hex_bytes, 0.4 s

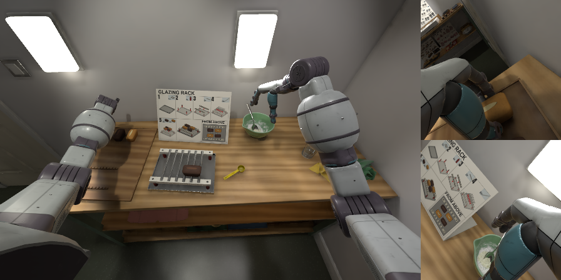R 239 445 599, 0 100 0, -43 0 90, 119, tips 21 -14 152, 30 130 154, 6 130 155. L -635 690 699, 0 100 0, 100 0 -2, 42, tips 21 -28 154, 34 -90 155, 9 -91 155. Base. Camera 726, 0 73 68, 100 0 0

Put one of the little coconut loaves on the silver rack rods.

800800800800800800000800800800800800800800800800800800800800800800C8380D7B37E58028077F68018067F8800800800
